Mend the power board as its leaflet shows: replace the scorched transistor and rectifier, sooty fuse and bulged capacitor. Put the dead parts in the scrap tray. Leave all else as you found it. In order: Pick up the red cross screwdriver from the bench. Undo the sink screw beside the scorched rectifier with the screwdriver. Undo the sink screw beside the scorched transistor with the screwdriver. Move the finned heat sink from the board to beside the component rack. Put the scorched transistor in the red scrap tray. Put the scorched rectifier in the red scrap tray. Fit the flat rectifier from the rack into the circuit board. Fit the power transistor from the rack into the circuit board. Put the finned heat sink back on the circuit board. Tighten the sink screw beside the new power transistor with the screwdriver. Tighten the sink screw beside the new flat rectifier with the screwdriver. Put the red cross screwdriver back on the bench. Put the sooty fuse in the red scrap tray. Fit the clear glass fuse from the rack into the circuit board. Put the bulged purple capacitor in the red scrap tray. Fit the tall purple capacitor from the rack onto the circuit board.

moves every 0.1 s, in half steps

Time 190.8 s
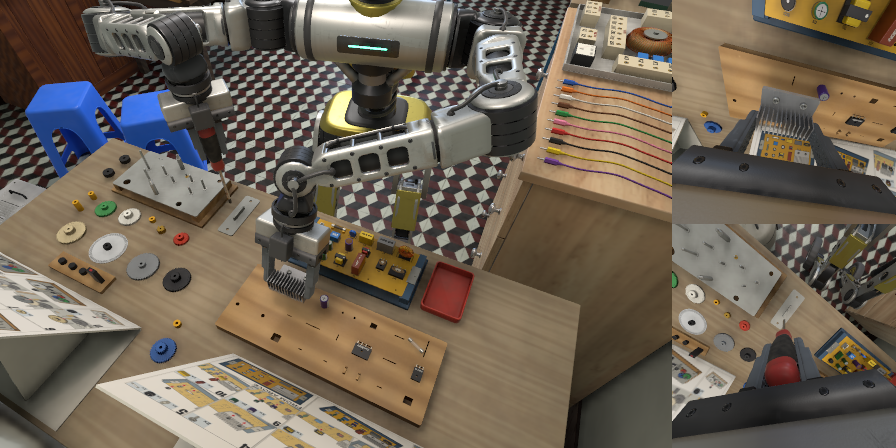C551 R439624396500600500592500540029e390587445 L476651339485594469590500456069e552583363

L442506500
L446510500
L452516499
L460528498
L468536497
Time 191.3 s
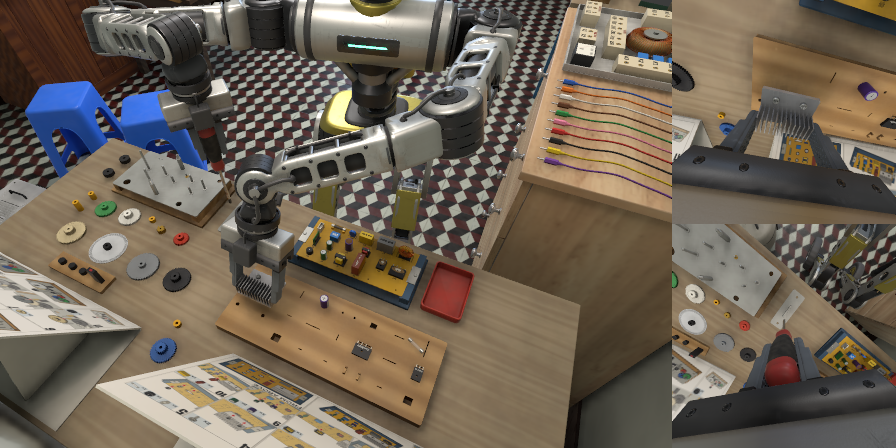C551 R439624396500600500592500540029e390587445 L460655339486594470590499456069e538589368

L476534498500502500500
L484526498
L492514499
hold
hold
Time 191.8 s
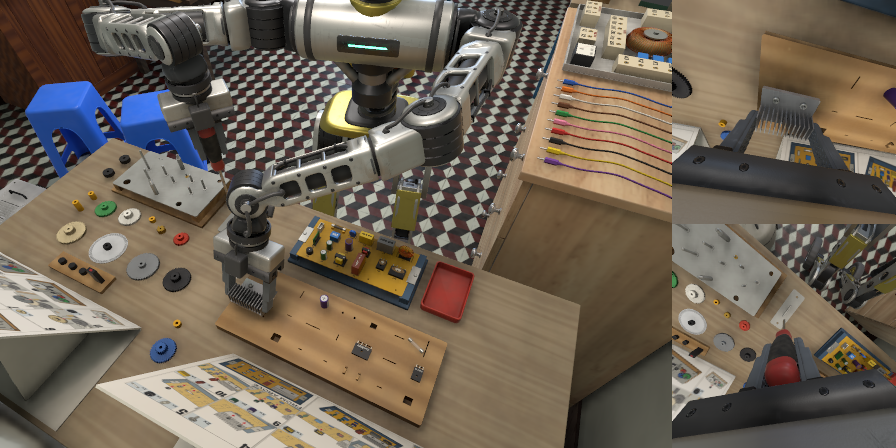C551 R439624396500600500592500540029e390587445 L456661338485594470589499455069e533593370

L502500502500498500500
L502502502
L502504500500498500500
L502506500
L500506500
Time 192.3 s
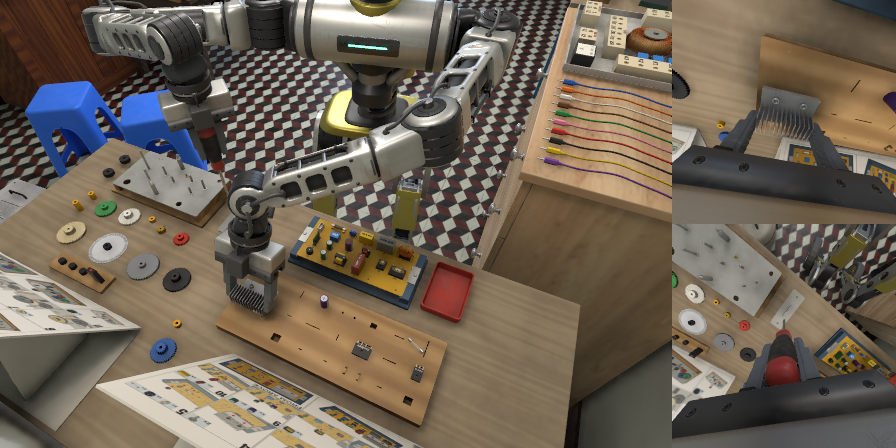C551 R439624396500600500592500540029e390587445 L457662338486594469590500457069e533594370

L500504500e498496502
L500504500
L500506502
L500508502
hold
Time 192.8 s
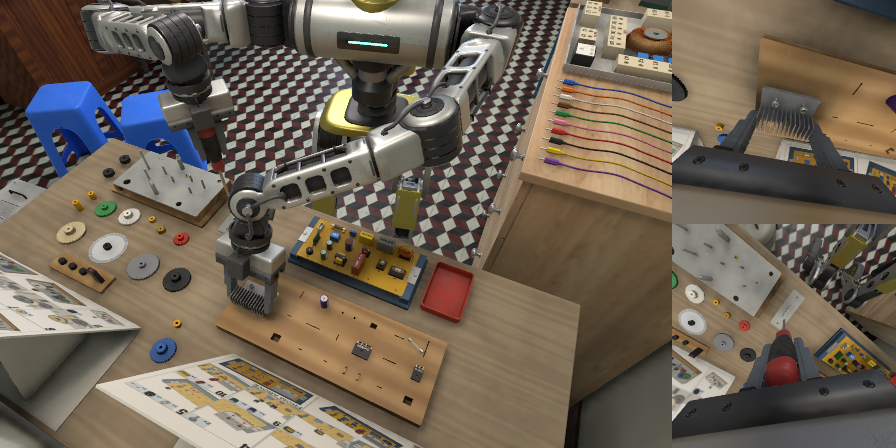C551 R439624396500600500592500540029e390586445 L457663339486594469590499457069e533594370

L500502500
hold
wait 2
L500500498
hold
hold
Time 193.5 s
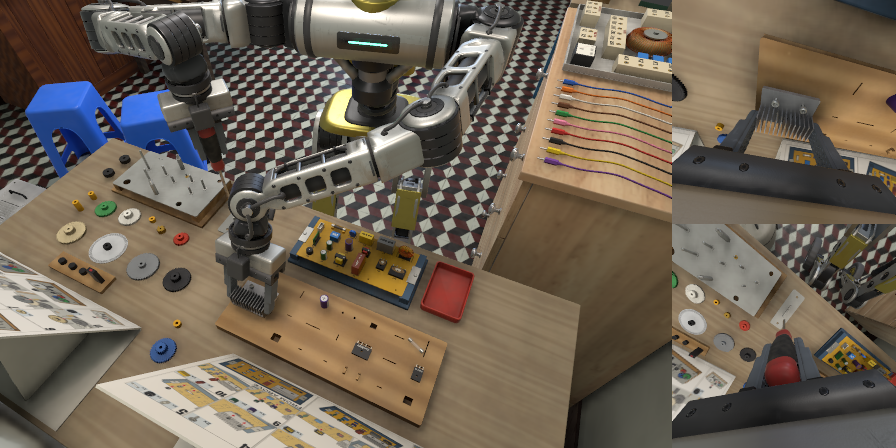C551 R439624396500600500592500540029e390586445 L457663338486594470590500457069e533594370

hold
L500502498
hold
L500502500
L502502500
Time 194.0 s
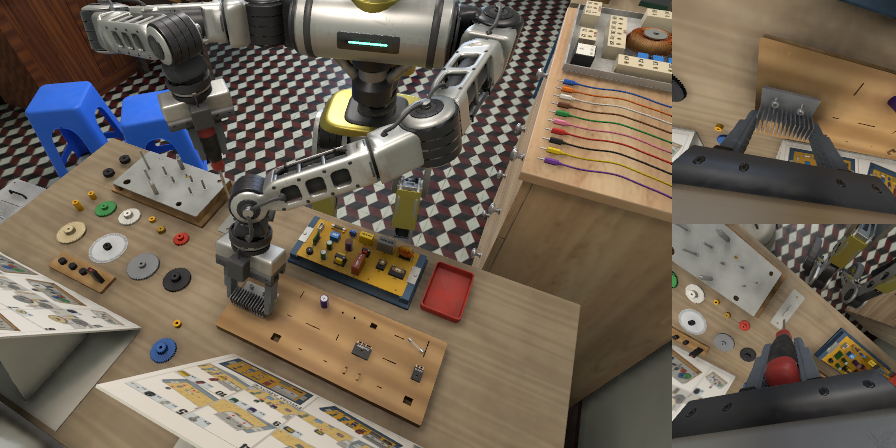C551 R439624396500600500592500540029e390586445 L457664338486594470590500457069e533594370

hold
hold
hold
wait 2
L502502500
hold
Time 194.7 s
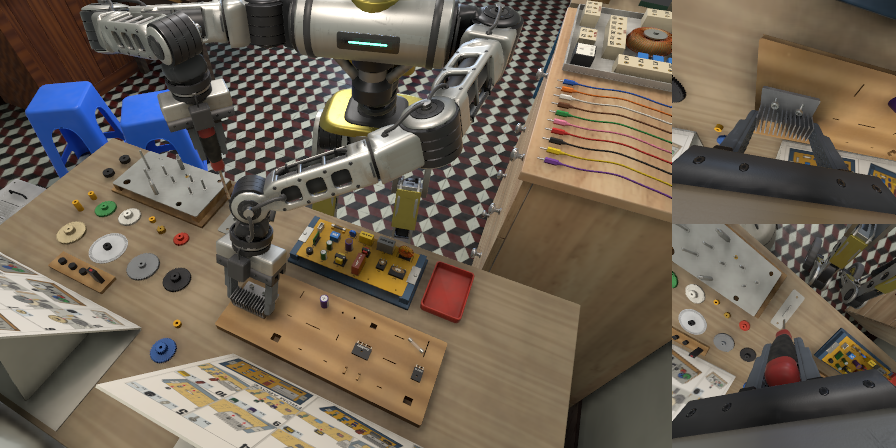C551 R439624396500600500592500540029e390586445 L457664339485594470590500456069e533594370

hold
hold
hold
L502500498500500500514
L502500498500500500508
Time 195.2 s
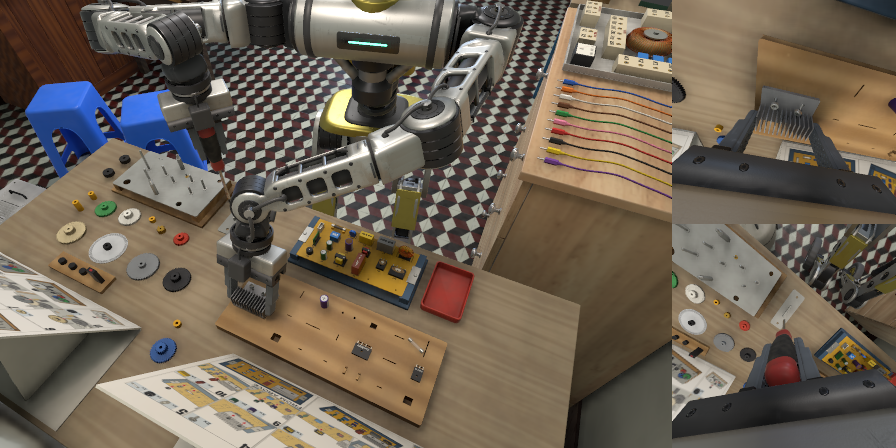C551 R439624396500600500592500540029e390586445 L457664338485594470590500457083e533595370

hold
L498500502
hold
hold
hold
Re500510498 L500494500
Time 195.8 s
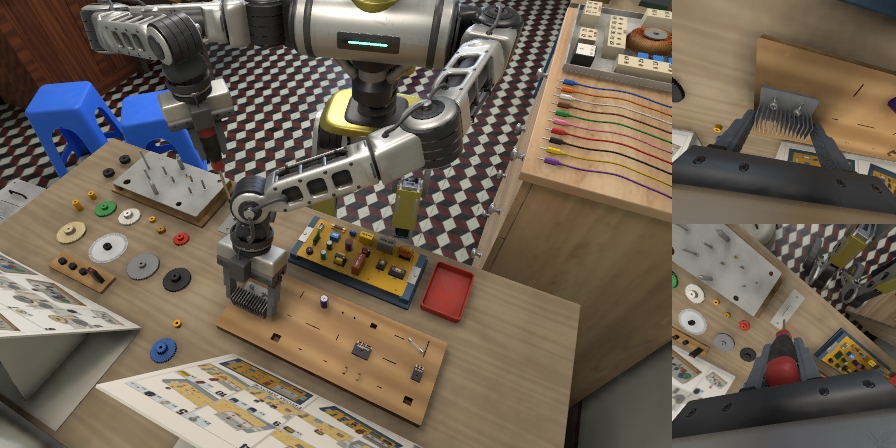C551 R439624396500600500592500540029e390586445 L457664338485594470590500456077e533595370

L500486500
L500476500
L500470500
L500478500
L500486500
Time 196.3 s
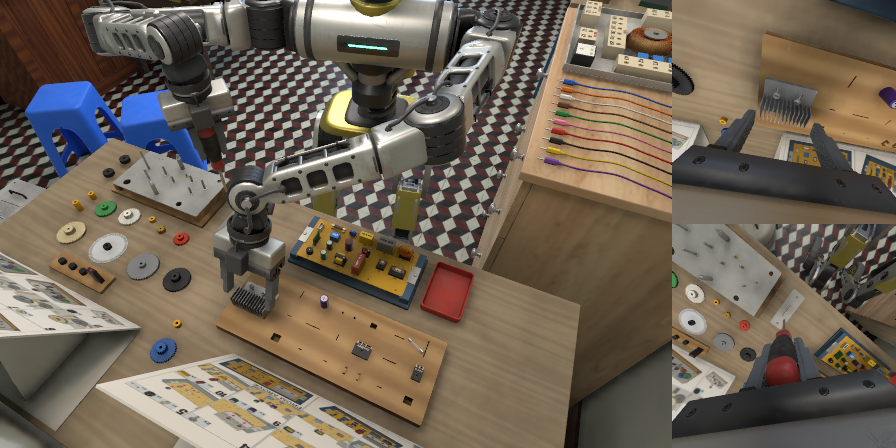C551 R439624396500600500592500540029e390588445 L457659338485594469590500456077e534592370

L500492500
hold
hold
hold
L512494503502500498460
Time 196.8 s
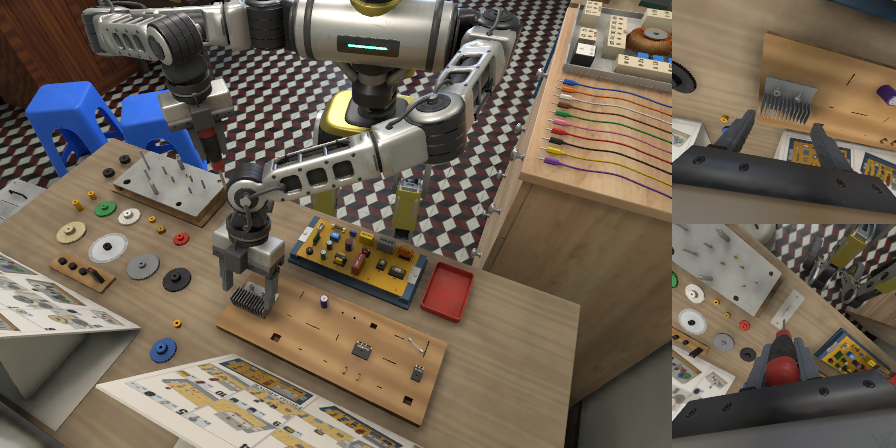C551 R439624396500600500592500540029e390588445 L457658339486594470590500456077e534592369

L527488509506500497460
L543482516508500497460
L554482522511500495500
L558482524513500495500
L560486522513500493500e552480483
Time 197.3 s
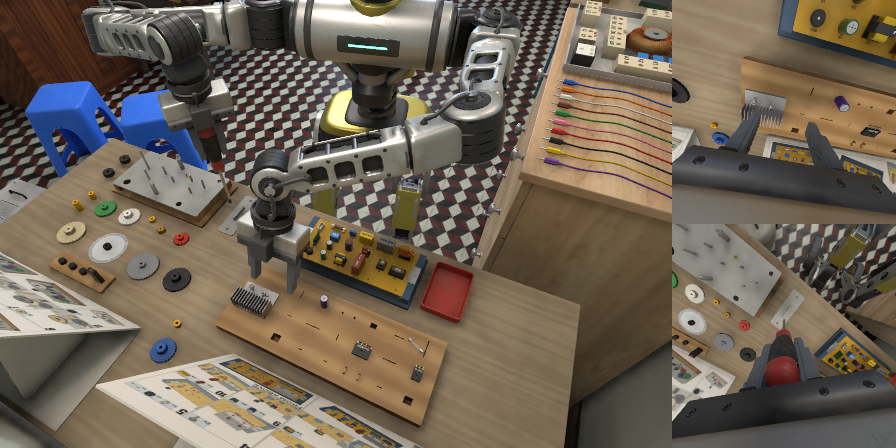C551 R439624396500600500592500540029e390588445 L470653343489597478590500456047e545588365

L562492522511500495460
L564496521509500495481
L564498521511502495500
L564496523511500495500
L564498523509500495500
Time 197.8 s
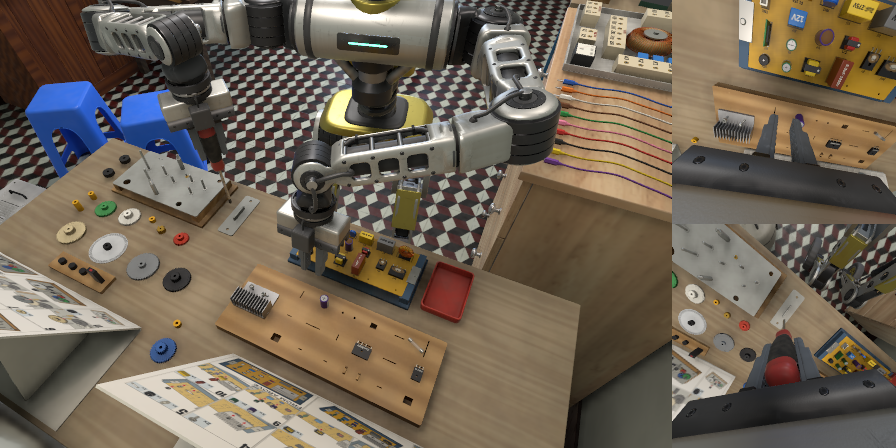C551 R439624396500600500592500540029e390587445 L487652349493599487590500456018e561585361

L564498521509500495500e553490497
L566500521511500495500
L566498523511500495500
L564498523511500495500
L562502522511500495500
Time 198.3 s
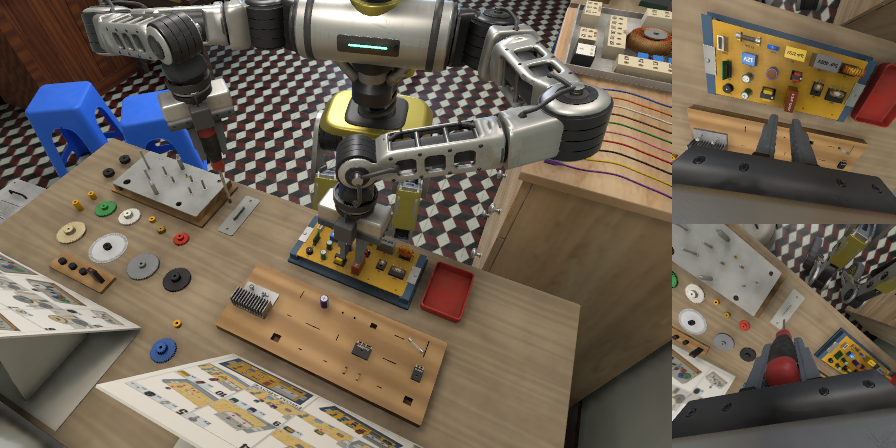C551 R439624396500600500592500540029e390587445 L505652355497600495590500456018e576584361

L560508520511500495500
L554514518509500495500e542500506
L545528515
L535540512502500498500
L523542508
